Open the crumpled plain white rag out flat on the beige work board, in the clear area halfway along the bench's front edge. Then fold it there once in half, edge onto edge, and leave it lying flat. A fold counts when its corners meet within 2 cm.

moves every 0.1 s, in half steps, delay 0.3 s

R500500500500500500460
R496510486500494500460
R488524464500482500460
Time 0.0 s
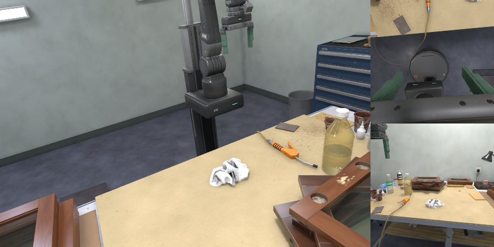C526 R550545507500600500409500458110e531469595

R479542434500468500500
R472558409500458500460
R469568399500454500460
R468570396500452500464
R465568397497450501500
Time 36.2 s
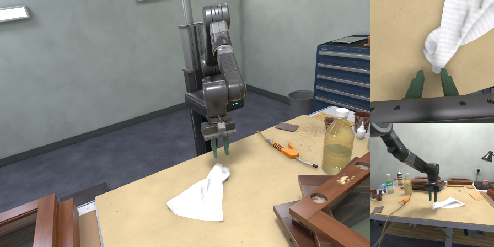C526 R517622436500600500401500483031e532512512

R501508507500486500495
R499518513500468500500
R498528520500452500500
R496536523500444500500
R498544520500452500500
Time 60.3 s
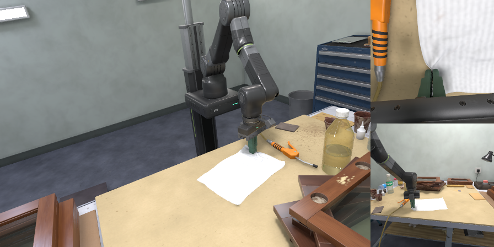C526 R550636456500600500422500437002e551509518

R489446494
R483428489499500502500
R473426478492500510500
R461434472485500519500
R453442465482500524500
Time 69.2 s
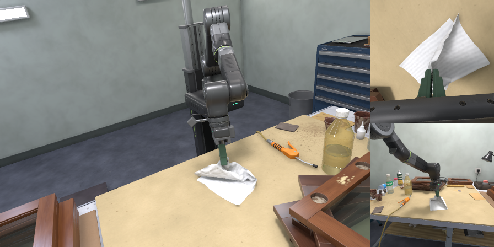C526 R517619415497596471507529595002e533515511

R501526464510564494500
R500532466510556490500
R498536470511546483500
R498538474510536478500
R500536479507528479500
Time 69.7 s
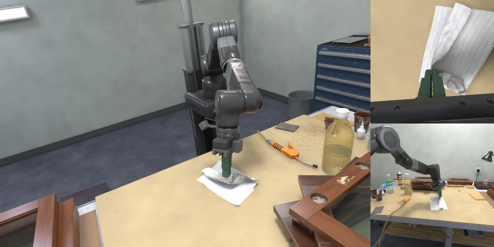C526 R517625405487597481560523577002e536532501

R502526488504520484500
R501514494503512490500
hold
R501500503
hold
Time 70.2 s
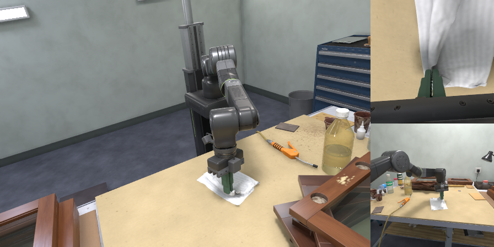C526 R517633399499599490579507561002e532551494

hold
hold
R501498503500500500524
hold
hold
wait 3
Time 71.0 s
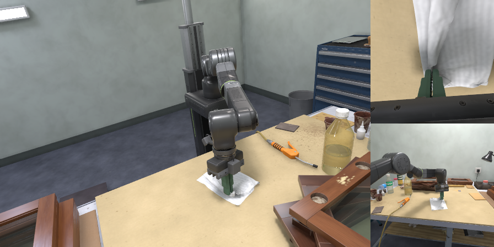C526 R517634399499599490579507561007e532551494

hold
hold
R501484503
R501460503
R500436509499492497500
R500426521500478496500
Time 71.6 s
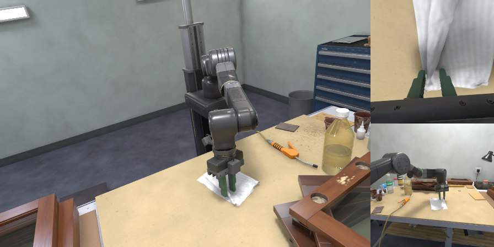C526 R517633399499599490579507561026e532551494

R499420536502460496500
R496416548503446495500
R495414554502438492500
R496414557502434492500
R500424550504442493500
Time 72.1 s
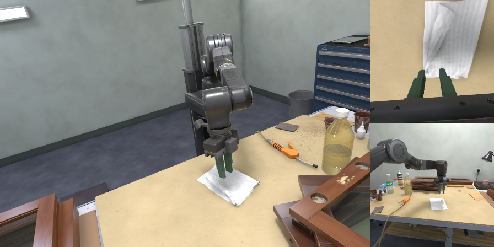C526 R517614406505599491560504580026e530533500

R500442537503456495500
R498468524502474496500
R500486512501488498500
hold
hold
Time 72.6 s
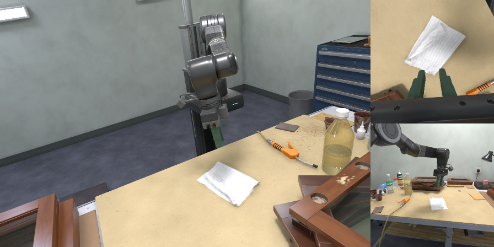C526 R516597417513599497519500598026e527519508

hold
R498504504500490500500
R496512507497476501500
R495522509495458502500
R496528511495442502500
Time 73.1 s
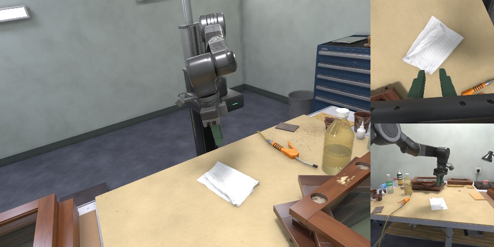C526 R515597417514599498514500599026e527520507

R493536512496434503500
R493536512494434503500
R493534512494434503500
R494534515495434502500
R493536512495434502500
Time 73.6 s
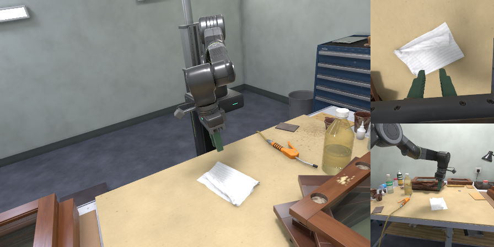C526 R514605419512599500463504593026e526521506

R493534512495434502500
R493534512494434503500
R493534512494434503500
R493534512496434503500
R493534512496434503500
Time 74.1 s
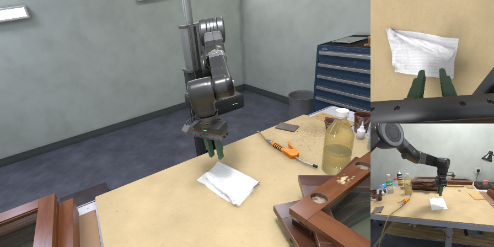C526 R511615422510600502416507554026e526523505

R493534512494434503500
R494530511494436503500
R497530510495442502500
R497534510496450503500
R496540507497470501500
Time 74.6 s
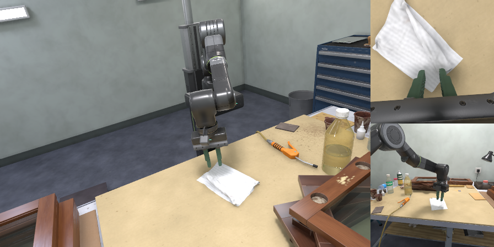C526 R509625424506600502400506495026e526525504

R499544506
R500534504
R501518503
hold
hold
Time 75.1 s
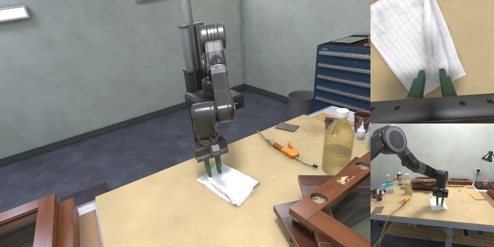C526 R509636426505600502404505472026e526529502

hold
R496502500500500500474
R491502500
R487502499
R485502499
R488502500
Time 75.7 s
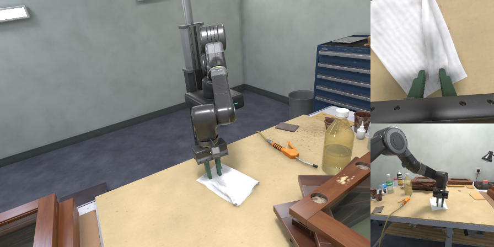C526 R508636425505600501404505472026e525530502

hold
hold
hold
R501502503
hold
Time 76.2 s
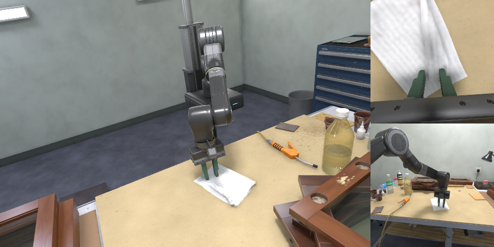C526 R506636425505600501404505472011e524531501

R501502503
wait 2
R504484502500500500500
R508464502499498502500
R516444500498494504500
R525438500498494504500
R533440498501494503500
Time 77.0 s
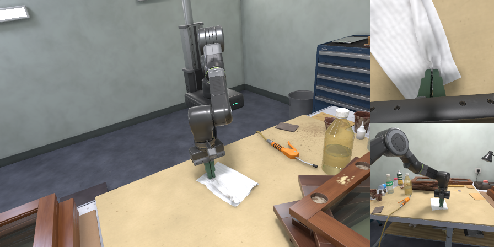C526 R506634424505600501404505471002e524529502

R540446494501494503500
R542450494499494502500
R540450494498494504500
R531458497
R524472497499496502500
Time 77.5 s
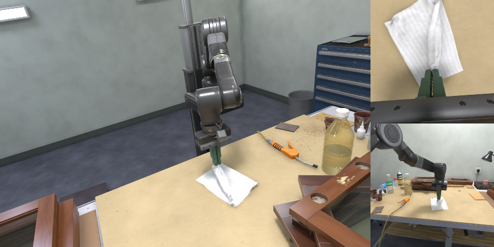C526 R514620423502600501406502466002e530522506

R514484499
hold
hold
hold
hold
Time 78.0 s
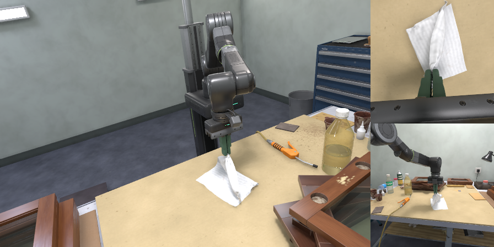C526 R521612422500600500407500463002e533519508

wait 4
R497504510500498500500
R489510519500496500500
R478516527500492500500
R472522530500490500500
R468526526500490500500
R470524518500490500500
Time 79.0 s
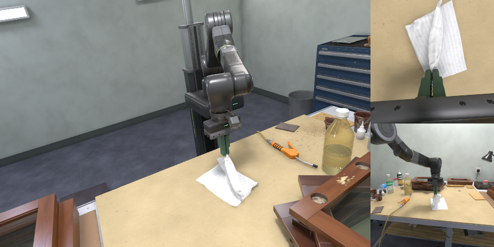C526 R518614425500600500408500460002e532518509

R475518512
R486510508500496500500
R494502506
hold
hold
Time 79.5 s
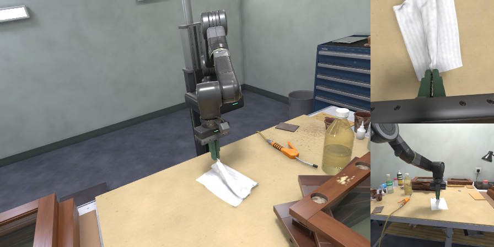C526 R511620429500600500412501453002e528517509

hold
R494502499501498498500
R482508495503496495500
R469518490507492488500
R459524487509488484500
R458530486510488482500
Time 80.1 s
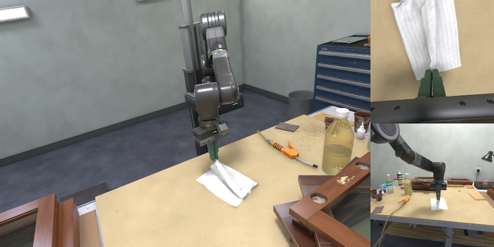C526 R509621428502600502412503452002e527519508

R462532486509488484500
R469534485507490488500
R475532487504492493500
R483524493502496496500
R492512498
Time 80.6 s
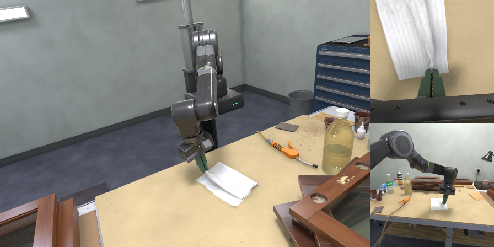C526 R499629424515598511419519444002e517537500

R498504499
hold
hold
hold
R501496503500500500524
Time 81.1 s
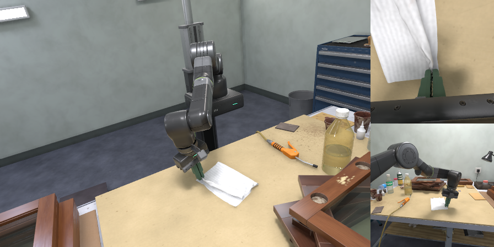C526 R496633422517598512421521443002e515543498

hold
R501498503
hold
hold
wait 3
R501494503
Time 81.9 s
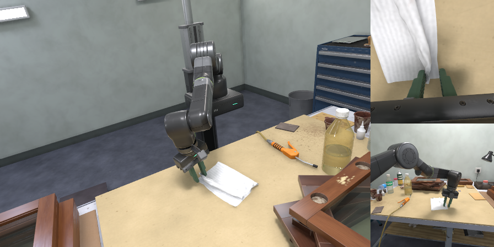C526 R496633422517598512421521443026e515543498

R501472503
R504448502500502500500
R517428498498514504500
R532418495498528508500
R549410490497546514500
R560408487495558518500
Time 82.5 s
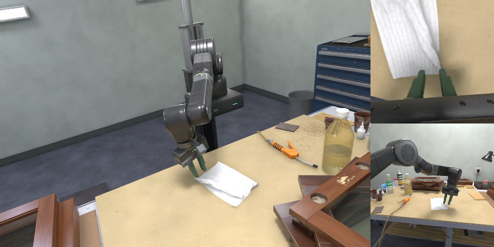C526 R497624422517598511418520446026e516537499

R567406486495562518500
R565410485495562518500
R551430489497550514500
R535452494497534510500
R517476498498516504500
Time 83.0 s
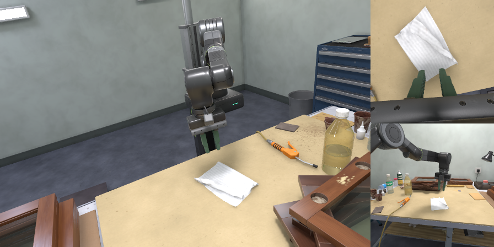C526 R513600418505600502400505493026e528522506

hold
R501498503500500500500
hold
R503500504500498500500
R503510499500490500500
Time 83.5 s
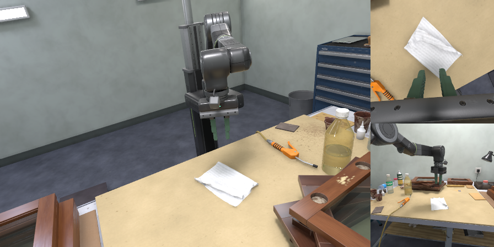C526 R517594417500600500400500509026e532520507

R504526493499478497500
R508550486497458496500
R509568480496442495500
R511576476496436495500
R511578476496436495500
R513576477496436495500
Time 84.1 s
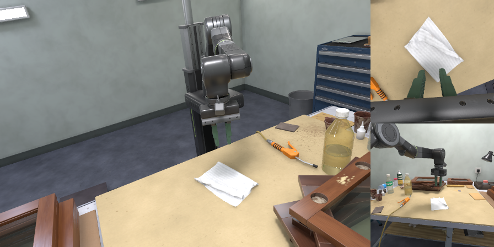C526 R518602414502600499401502485026e532526504

R510574478496438495500
R508568482496444495500
R508560486496454495500
R504552493497474496500
R503546499
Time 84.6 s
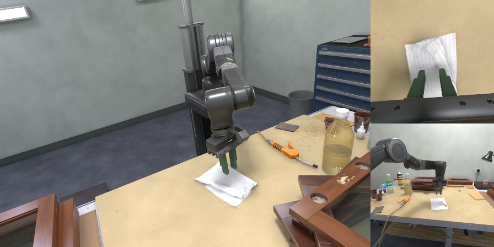C526 R521623407508600499426505433026e531543496

R502532501
R501518503499500502500
R501506503
R501502503500500500500
hold
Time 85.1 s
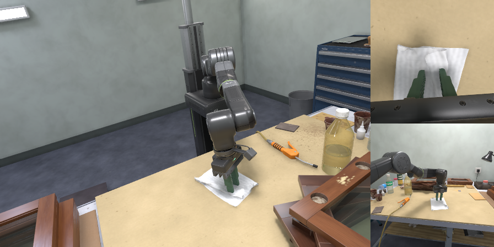C526 R522636406510600500438506422026e531551494

hold
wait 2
R498502499500500500490
R494502494500500500490
R491502491500500500490
R491502491
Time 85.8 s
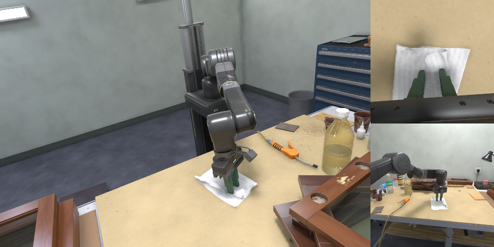C526 R522636405509600499438505421026e531552494

R495502497501500498492
R497502501501500498492
R500502504500500500495
R500502504
hold
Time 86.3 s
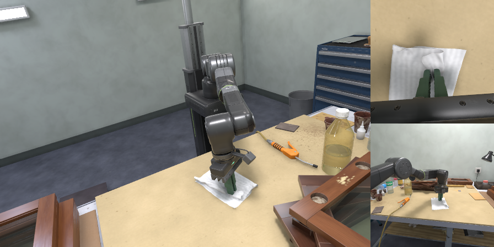C526 R520636403510600499439505421005e530557493

hold
hold
R499492502498506504500
R496482498495512509500
R490468490489524512500
R484464480484534512500
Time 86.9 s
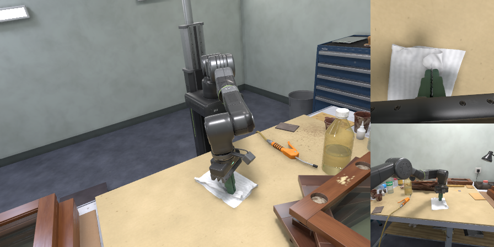C526 R520636403509600499439505421002e530556493

R480482473483536507500
R482508474486532501500
R486516483489522499500
R493510492493510501500
R498502499496504500500
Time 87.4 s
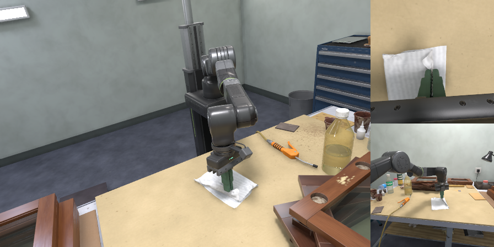C526 R516631398500599487421492440002e531551494

hold
R501496503
hold
hold
hold
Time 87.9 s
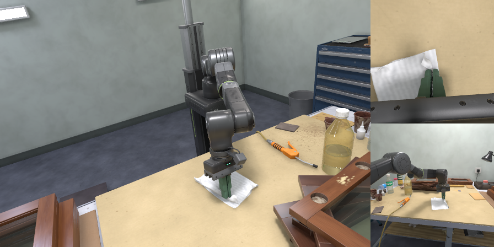C526 R515633396499598483416490447002e531551494

R501498503500500500524
hold
hold
hold
hold
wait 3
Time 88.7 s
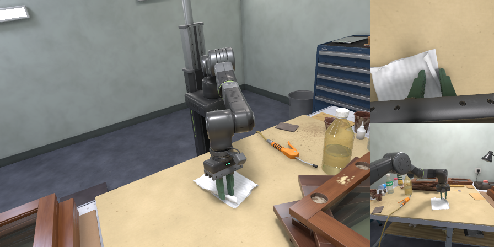C526 R515633396499598483416490446026e531551494

R501492503
R501470503
R502444505
R505416523503500504500
R511398542508500507500
R515388556511498508500
R517392564512498507500
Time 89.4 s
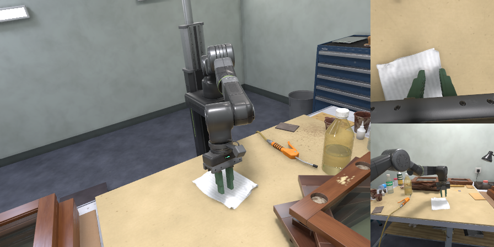C526 R515623397498599483416490446026e531543496

R517392569512500507500
R516396566514500508500
R514416553512498507500
R509442537507498504500
R505470521504500502500
